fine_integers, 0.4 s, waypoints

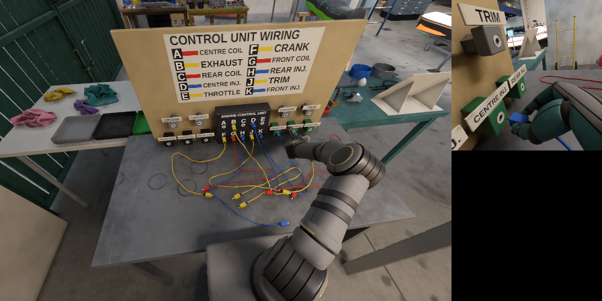R 616 -297 61, 82 0 -57, 0 -100 0, 4, tips 14 27 104, 13 50 105, 5 38 53. Base. Head -8 49. Camera 17 147 707, 65 -9 -75, -14 -99 0
61593,-29712,6150,-27851,29,-14499,380,1397,2748,10444,1333,4998,10499,531,3778,5261,0,0,0,-1413,8550

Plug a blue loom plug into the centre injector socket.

62735,-29619,6369,-28569,0,-13170,0,1400,3605,10191,1421,4272,10248,528,3785,5260,-1,-23,0,-1416,8550
